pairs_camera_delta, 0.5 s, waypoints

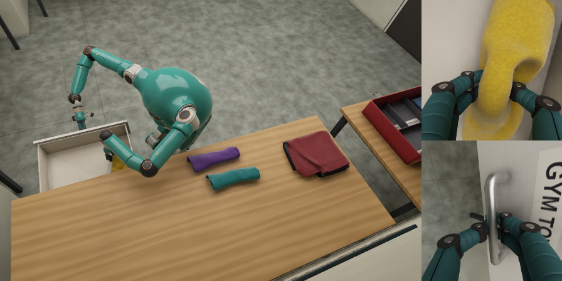R -786 -33 1690, 22 96 16, 29 9 -95, 0, tips 0 -3 143, 12 0 144, -12 1 144. L -569 102 1613, -9 52 85, 93 -26 26, 19, tips 0 23 146, 12 -14 147, -12 -13 147. Base. Camera 2130, 8 -55 -83

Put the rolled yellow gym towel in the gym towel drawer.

R: position x=+0 y=-2 z=-1 rotation rx=+0.1 ry=+0.0 rz=+0.1 thumb thumb_x=+0 thumb_y=+20 thumb_z=-14 index index_x=+0 index_y=-16 index_z=-10 middle middle_x=+0 middle_y=-15 middle_z=-9 | L: position x=-1 y=+3 z=+6 rotation rx=-0.2 ry=-0.3 rz=+0.3 grip=-4 thumb thumb_x=+0 thumb_y=-3 thumb_z=-1 index index_x=+0 index_y=+1 index_z=+0 middle middle_x=+0 middle_y=+2 middle_z=-1 | base forward=+0 left=+0 turn_left=+0.0
